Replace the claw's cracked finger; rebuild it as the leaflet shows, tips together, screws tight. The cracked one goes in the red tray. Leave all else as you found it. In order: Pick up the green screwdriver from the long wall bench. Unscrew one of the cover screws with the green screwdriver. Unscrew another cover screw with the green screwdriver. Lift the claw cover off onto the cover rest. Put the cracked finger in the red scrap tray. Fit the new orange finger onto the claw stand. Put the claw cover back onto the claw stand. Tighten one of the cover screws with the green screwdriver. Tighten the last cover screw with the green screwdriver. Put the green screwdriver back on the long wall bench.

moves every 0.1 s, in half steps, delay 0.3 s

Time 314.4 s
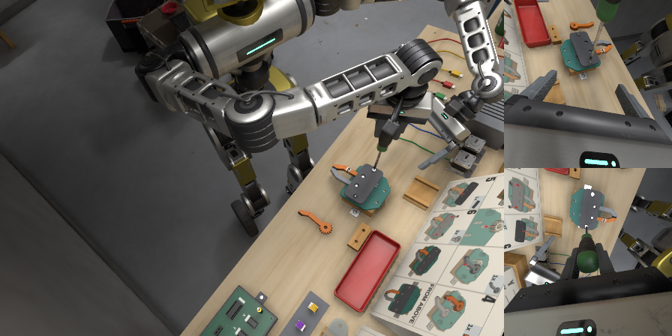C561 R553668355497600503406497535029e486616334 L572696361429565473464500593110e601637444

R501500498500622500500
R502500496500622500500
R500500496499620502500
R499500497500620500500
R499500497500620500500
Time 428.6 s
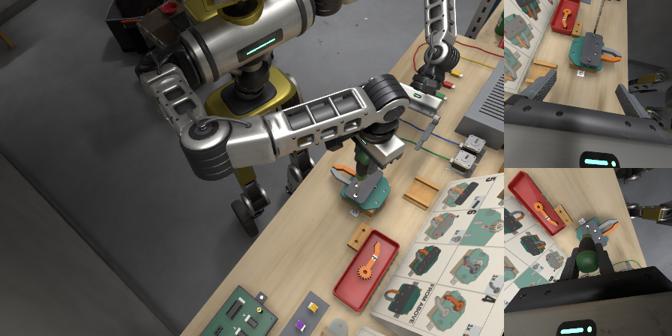C561 R539668337500600501438499579029e468614320 L566696370452565441423500563110e595634470

R497498501502378501500
R498498499500380500500
R498500499500380500500
R498500499499382502500
R499500497499402502500
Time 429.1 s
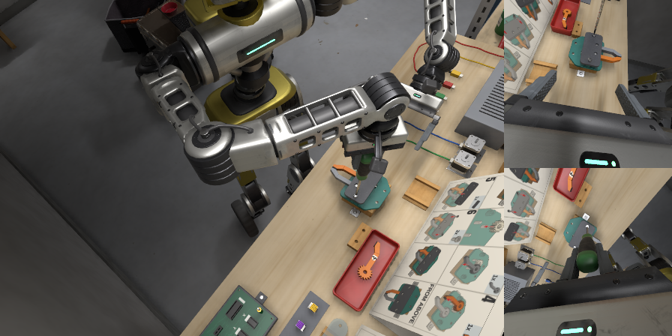C561 R538668337499600501402499479029e469617320 L566695370452565441423500563110e595634470

R500500500500426500500
R500500500500460500500
R500500500500486500500
R500500500
hold
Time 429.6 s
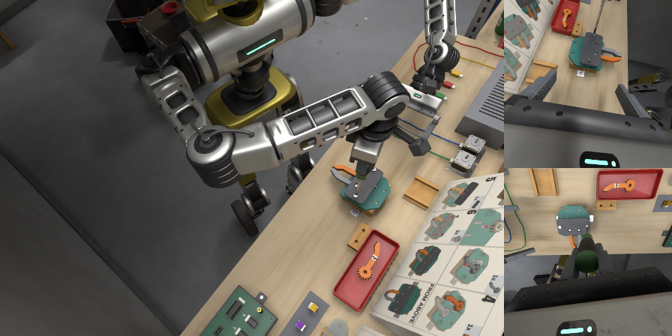C561 R538668337498600499460499408029e469620319 L566696370452565441423500563110e595634470

R500502500500502500500
R500510500500516500500
R500518500500534500500
R499514502500564500500
R501510503500590500500e500492500
R502510501500602500500
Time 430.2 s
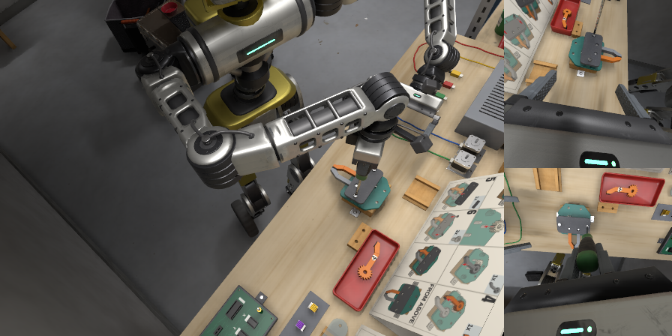C561 R538669337498600499462499408029e469620319 L566696370452565441423500563110e595634470

R502508501500606500500
R502508501500606500500
R503508499500606500500
R503508499500606500500
R503508499500606500500
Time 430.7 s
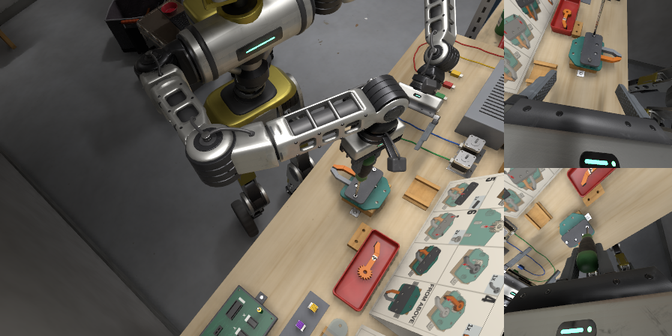C561 R538669338499600500407499462029e469618319 L566696370452565441423500563110e595633470

R503508499500606500500
R501508498500606500500
R501508498501606498500e496488500
R501508498500606500500
R501508498500606500500
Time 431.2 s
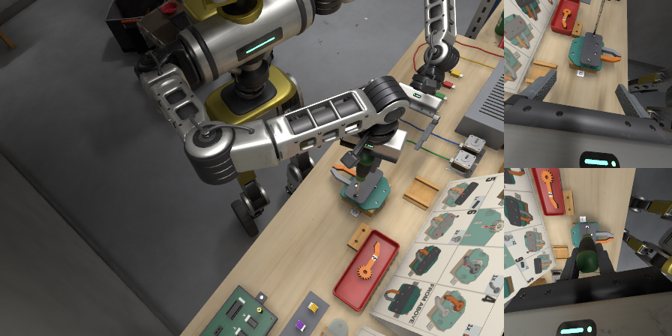C561 R539670338499600501417499555029e469617320 L566695370452565441423500563110e595633470

R501508498500606500500
R499508497500604500500
R499508497500600500500
R499508497500592500500
R499508497500584500500
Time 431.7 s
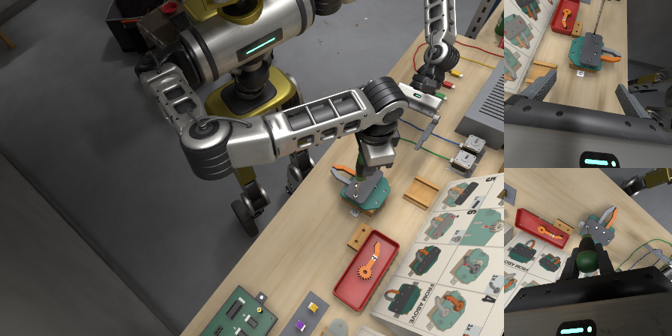C561 R539670337501600501499499600029e468613320 L566695370452565441423500563110e595634470

R499508497500574500500
R499508497500562500500
R499508497500540500500
hold
hold
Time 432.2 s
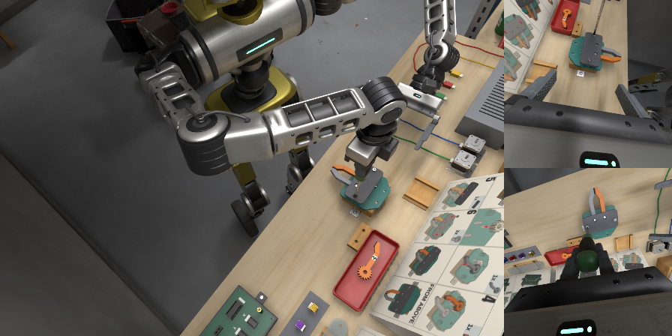C561 R539670337501600500570499572029e468611321 L566695370452565441423500563110e595634470

hold
R500508500500486500500
R502506501500470500500
R503498499500474500500
R502488501500484500500
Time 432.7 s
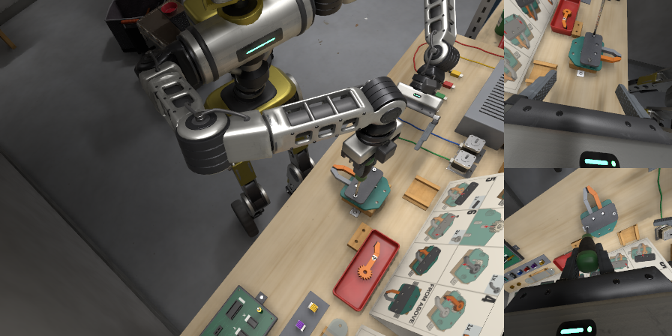C561 R539670337501600499580499560029e468610321 L566695370452565441423500563110e595634470

R503482503500472500500
R505482509500446500500
R514488519500416500500
R523490529500396500500
R530494538500386500500
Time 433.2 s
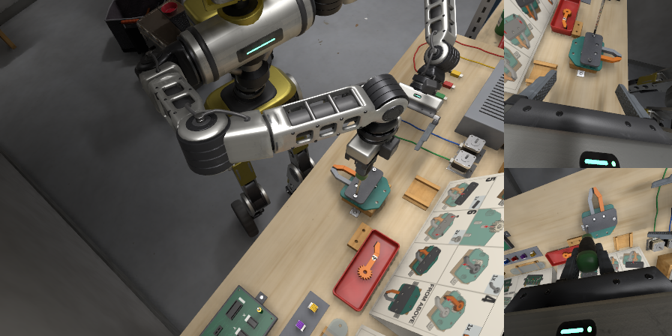C561 R539668337501600500564499577029e468610321 L566696370452565441423500563110e595634470

R535498542500384500500
R536500545500384500500
R536500545500384500500
R530502542500384500500
R524506536500384500500
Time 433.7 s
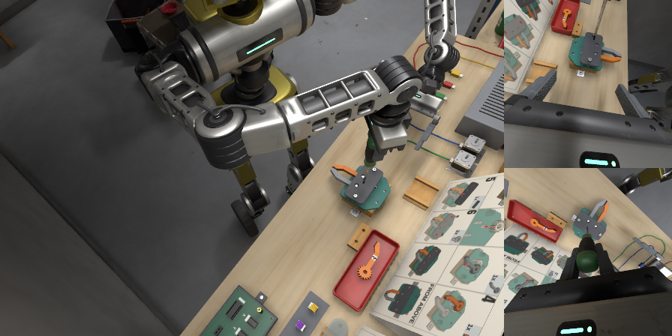C561 R546665345501600501476499597029e476613325 L566695370452565441423500563110e595634470

R516506524500382500500
R508504512500386500500
R500502504500406500500
R499502502502430501500
R498500499500460500500
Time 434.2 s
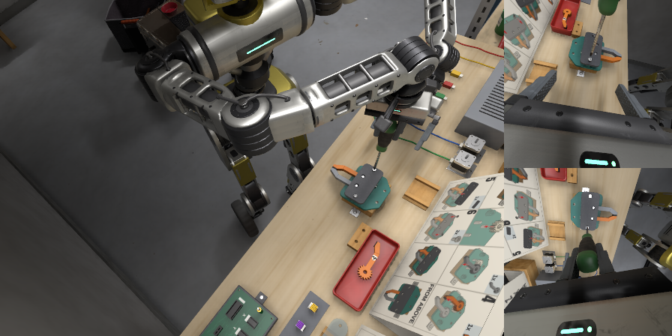C561 R553666355499600501403499525029e485617332 L566696370452565441423500563110e595634470

hold
R500500500500498500500
R500500500
hold
R500500500500502500500
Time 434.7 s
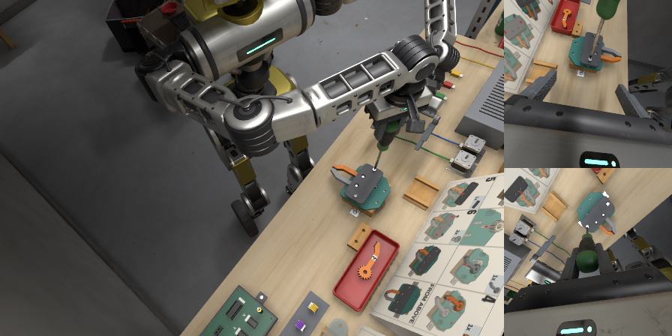C561 R553667355499600500404499471029e485618333 L566696370452565441423500563110e595634470

R499510502500516500500
R499520502500536500500
R499516502500570500500
R502510501500600500500
R502510501500614500500e497490501
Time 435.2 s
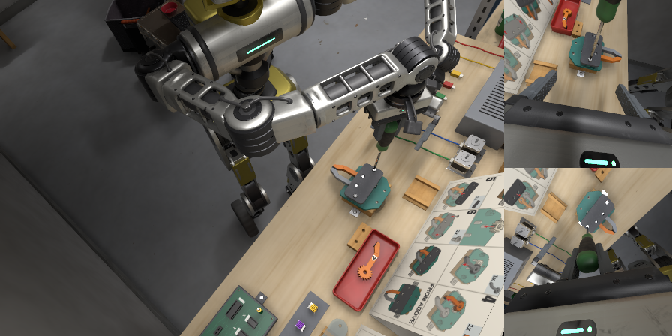C561 R553668355499600501402499479029e485618333 L566696370452565441423500563110e595634470

R503510499500618500500
R503510499500620500500
R502510496502620501500
R502510496502618501500
R499510497500618500500
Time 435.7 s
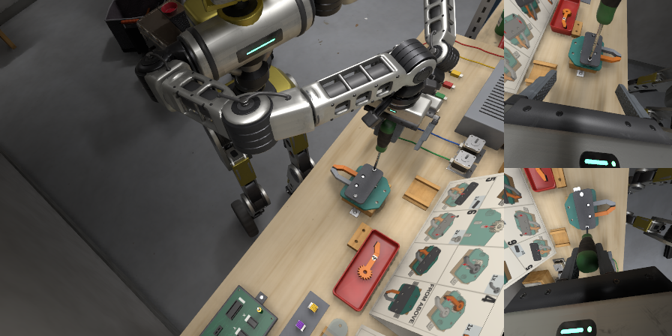C561 R553669355500600501426500567029e485616333 L566696370452565441423500563110e595634470

R498510499500620500500
R499510497500620500500
R499510497502618501500
R498508499502618501500
R498508499500620500500
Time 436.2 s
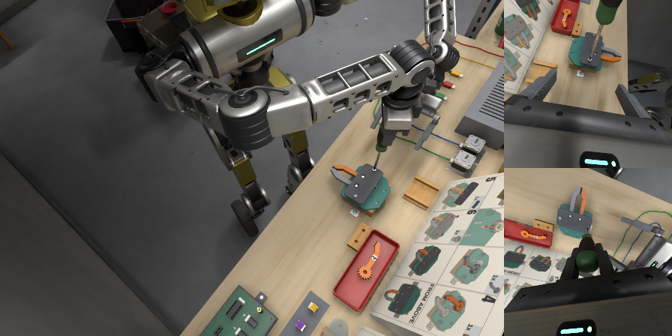C561 R553669355502600500526499596029e484613333 L566695370452565441423500563110e595634470

R497508501500620500500
R497508501502618501500
R497508501502614501500
R497508501502596501500
R497506501500570500500
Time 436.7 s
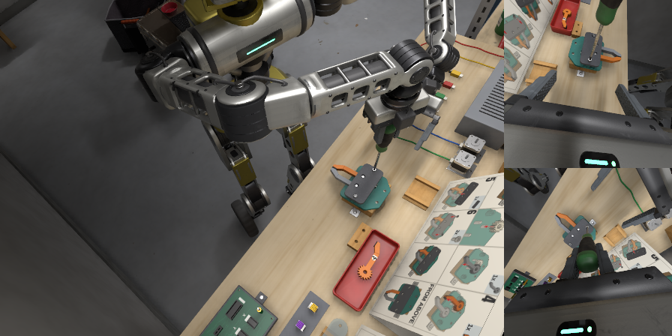C561 R553669354502600499598499521029e483609334 L566695370452565441423500563110e595634470

R499498502500522500500
R500490500501474503500
R500488500501428503500
R502494501500396500500
R502498501500382500500
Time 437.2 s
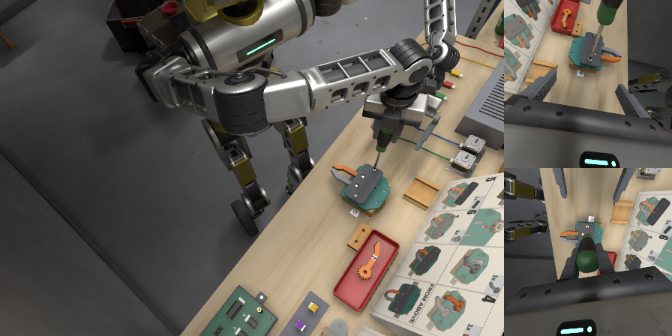C561 R553668354501600498594498466029e483606335 L566696370452565441423500563110e595634470

R503500499500380500500
R503498499500380500500
R502498501500380500500
R501500503500378500500
R501500503500378500500
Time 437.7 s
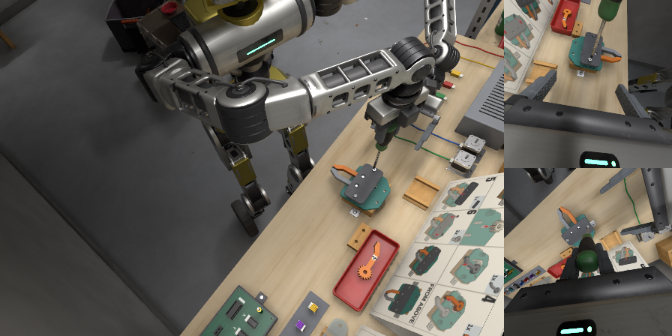C561 R553667354501600499581499559029e483610334 L566695370452565441423500563110e595634470

R501500503500380500500
R501500503502380501500
R498502504502380501500
R498500504500380500500
R497500501500378500500
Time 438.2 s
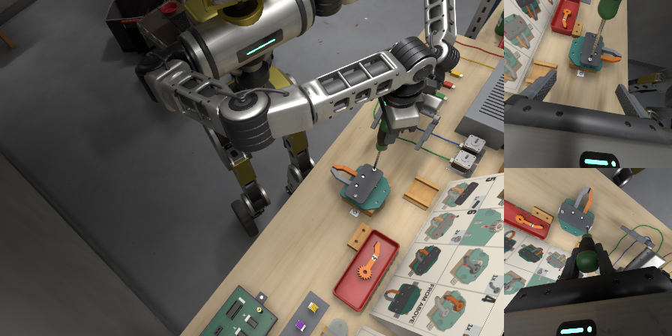C561 R553667355501600501482500598029e484614333 L566695370452565441423500563110e595634470

R497500501500378500500
R497500501500380500500
R497500501500380500500
R497500501500378500500
R498500499500378500500
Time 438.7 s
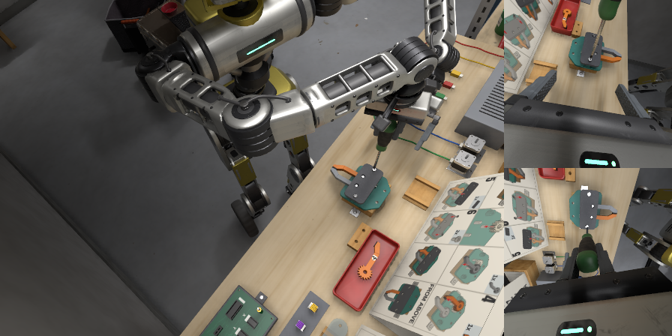C561 R553667355499600501404499527029e485617332 L566696370452565441423500563110e595634470

R499500497499380502500
R498500499499384502500
R500500500500402500500
R500498500500426500500
R500498500500460500500
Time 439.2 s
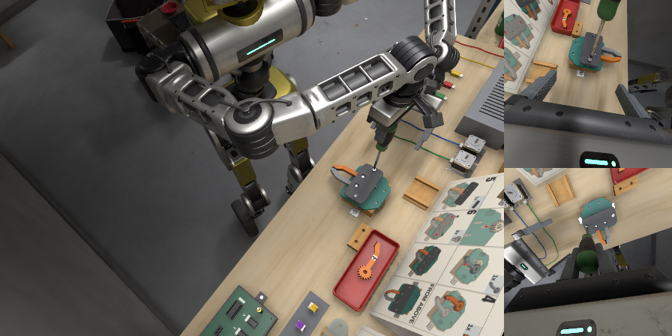C561 R552667355498600500433499426029e485619332 L566696370452565441423500563110e595634470

R500500500500486500500
hold
hold
R500510500500516500500
R500518500500536500500
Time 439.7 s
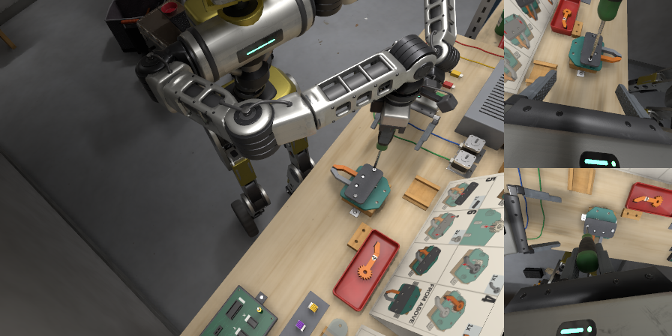C561 R552667355499600499473499404029e485620332 L566696370452565441423500563110e595634470

R500514500500570500500
R499508502500602500500
R502508501500618500500
R502508501500622500500
R503508499500622500500
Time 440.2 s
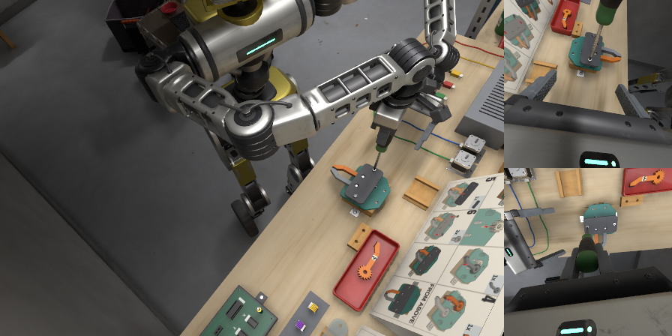C561 R552669355499600499439499421029e485621332 L566695370452565441423500563110e595634470

R503508499500622500500e499490502
R503508499500622500500e499488502
R501508498499622502500
R501508498499622502500
R501508498500622500500
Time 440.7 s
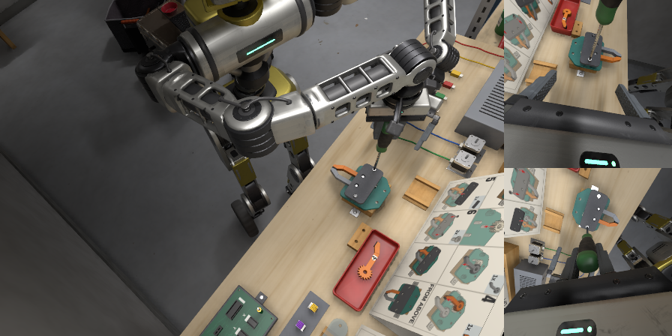C561 R553669355500600501402499520029e485619332 L566696370452565441423500563110e595634470

R499508497500622500500
R500508496502622501500
R500508496501622503500
R499508497501622503500
R498508499499620502500
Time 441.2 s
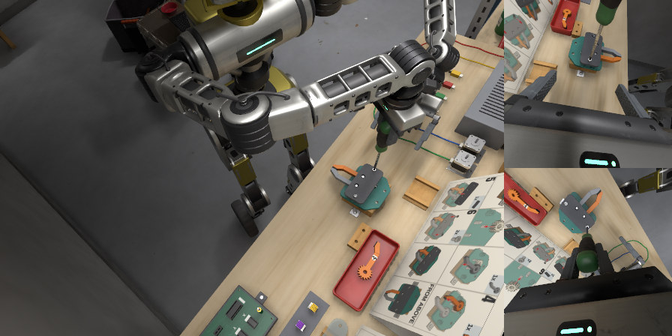C561 R553669355501600501475500597029e484616332 L566695370452565441423500563110e595634470

R496510498499620502500
R496510498500622500500
R498510499502622501500
R498510499501622503500
R497510501499618502500
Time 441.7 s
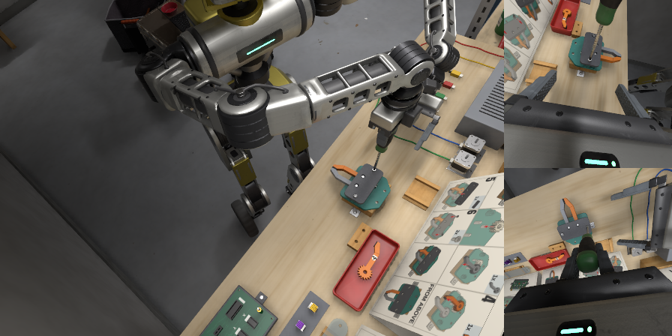C561 R553669354502600500576499565029e484612333 L566695370452565441423500563110e595634470

R497510503500602500500
R497508501500578500500
R499498502502528501500
R501488503502476501500
R503486503500428500500
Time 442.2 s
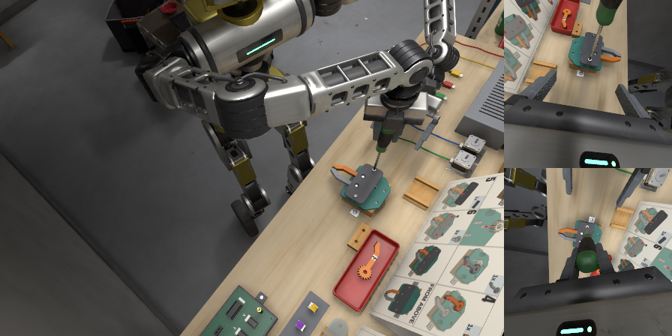C561 R553669354501600498595498469029e483608334 L566695370452565441423500563110e595634470

R502492501500396500500
R503500499500382500500
R503500497500380500500
R502500501500380500500
R502500501500380500500
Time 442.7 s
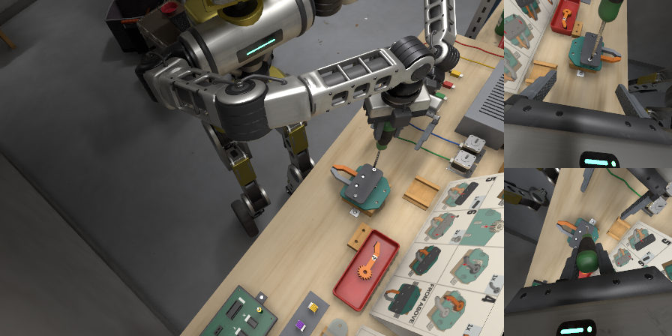C561 R553667355501600499598499518029e483609334 L566695370452565441423500563110e595634470

R501500503500378500500
R503500503500378500500
R500500504500380500500
R498500504500380500500
R499500502500380500500
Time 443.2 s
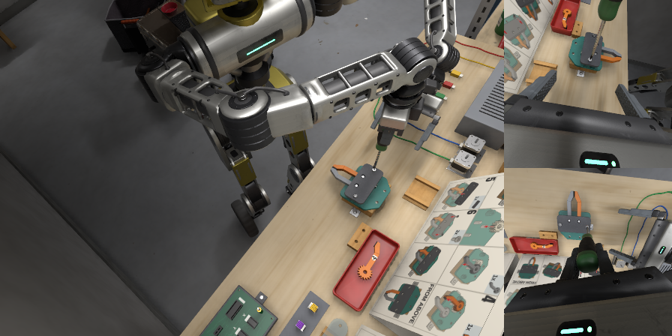C561 R554667355501600501526499596029e484614333 L566696370452565441423500563110e595634470

R499500502500380500500
R498500504500378500500
R497500501500378500500
R497500501499380502500
R497500501499380502500
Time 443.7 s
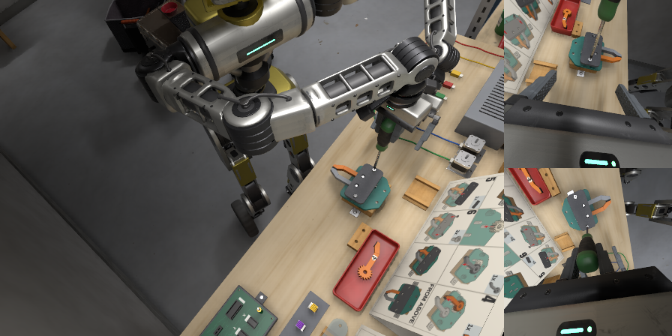C561 R553667355500600501425499566029e485617333 L566696370452565441423500563110e595634470

R497500501500378500500
R496500498502378501500
R497498497502380501500
R499498497500384500500
R500500500500402500500
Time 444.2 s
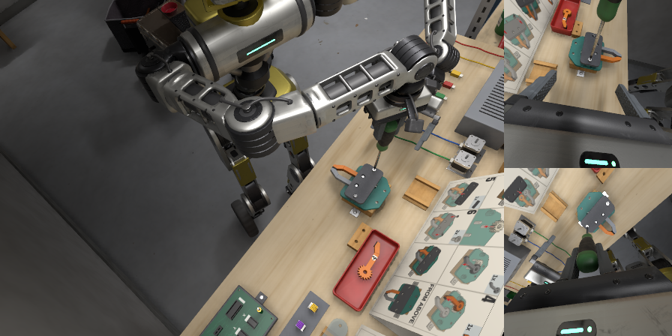C561 R553667356499600500408499461029e485619333 L566696370452565441423500563110e595634470

R498500499500426500500
R498500499500458500500
hold
hold
hold
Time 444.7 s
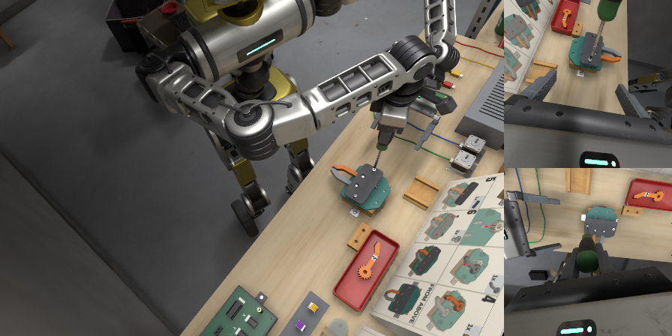C561 R552667355499600499471499404029e485620332 L566696370452565441423500563110e595634470

R502510501500516500500
R502518501500536500500
R500514500500570500500
R502508501500602500500
R502508501500618500500
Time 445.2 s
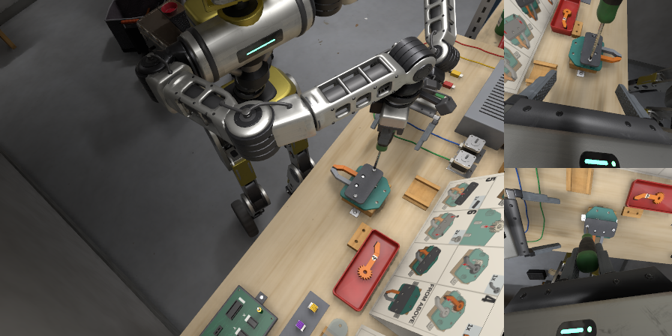C561 R552669355499600499465499406029e485621332 L566696370452565441423500563110e595634470

R504508502500622500500
R502508501500622500500
R502508501500622500500
R501508498500622500500
R501508498500622500500
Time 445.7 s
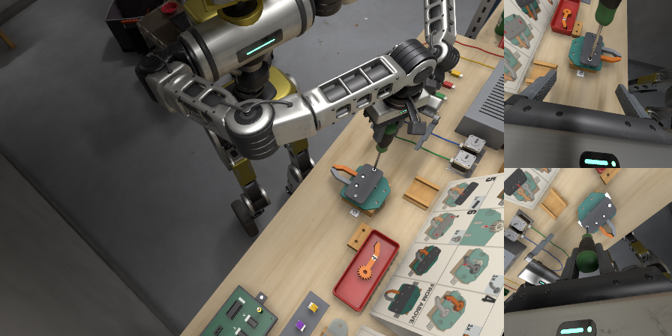C561 R553669355499600500403499475029e485620332 L566696370452565441423500563110e595634470

R502508496500622500500
R502508496499622502500
R502508496499622502500
R501508498499622502500e497486501
R499508497500620500500e497484501
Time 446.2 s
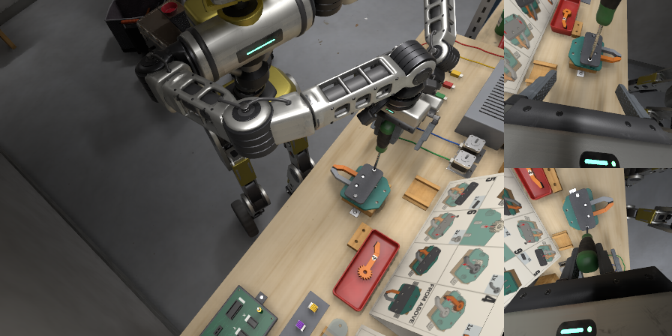C561 R553669355501600501436499576029e485619332 L566696370452565441423500563110e595634470

R499508497500620500500
R499508497500622500500
R496508498500622500500
R496508498500622500500
R496508498502622501500
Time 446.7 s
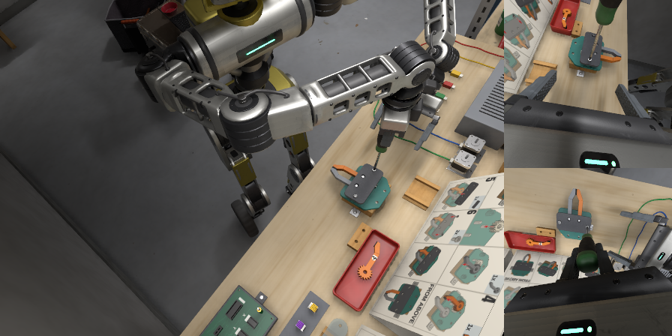C561 R554669354501600500540499592029e484615332 L566696370452565441423500563110e595634470

R497508501502622501500
R497506501500618500500
R499506502500602500500
R499506502502578501500
R500496500502528501500
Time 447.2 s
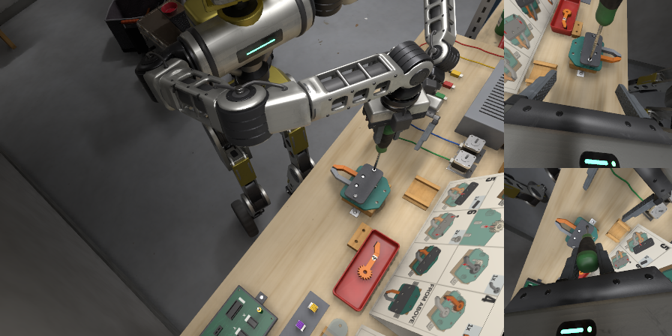C561 R553669354501600499600499503029e483611333 L566695370452565441423500563110e595634470

R500488500500474500500
R500488500500428500500
R502494501500396500500
R502498501500382500500
R504500502500380500500
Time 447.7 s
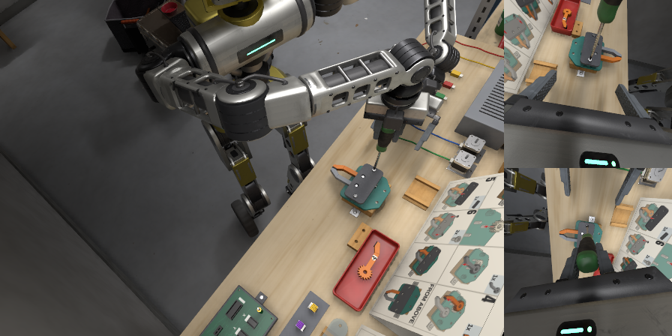C561 R553668354501600499597499477029e483609334 L566696370452565441423500563110e595634470

R504500502500380500500
R501500503500380500500
R501500503500380500500
R501500503500380500500
R499500502500378500500
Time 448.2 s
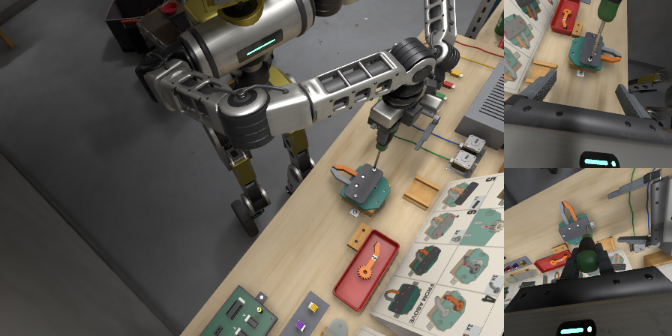C561 R553667354501600500566499575029e484613333 L566695370452565441423500563110e595634470

R499500502500378500500
R500500500500380500500
R499500502500380500500
R499498502500380500500
R497500503499378502500
